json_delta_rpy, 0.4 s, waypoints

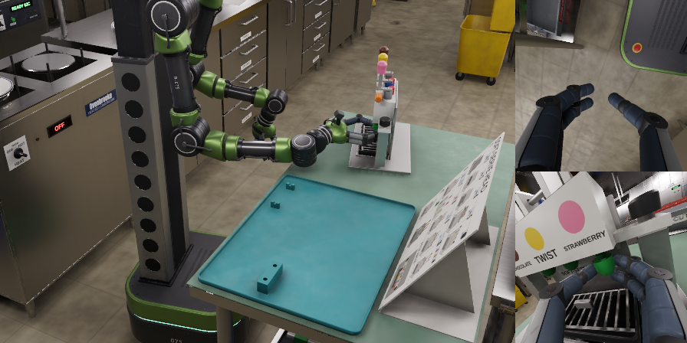R 642 -77 997, 95 30 6, 30 -91 -29, 19, tips 0 -13 145, 12 25 147, -12 20 145. L 249 227 677, 19 1 -98, -98 -4 -19, 20, tips 0 19 145, 12 -18 147, -12 -18 147. Base. Camera 679 -1668 1772, -21 83 -51, 97 24 0

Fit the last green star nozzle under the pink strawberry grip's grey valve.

{"right": {"position": {"x": 21.7, "y": 7.7, "z": -0.2}, "rotation": {"roll": -0.2, "pitch": 0.5, "yaw": -6.3}, "grip": 0.04, "thumb": {"thumb_x": 0.0, "thumb_y": 5.0, "thumb_z": -1.0}, "index": {"index_x": 0.0, "index_y": -12.0, "index_z": -3.0}, "middle": {"middle_x": 0.0, "middle_y": -0.1, "middle_z": 0.0}}, "left": {"grip": 0.17, "thumb": {"thumb_x": 0.0, "thumb_y": 0.2, "thumb_z": 0.1}, "index": {"index_x": 0.0, "index_y": 0.1, "index_z": 0.0}, "middle": {"middle_x": 0.0, "middle_y": 0.1, "middle_z": 0.0}}, "base": {"forward": 0.1, "left": 0.2, "turn_left": 0.0}}
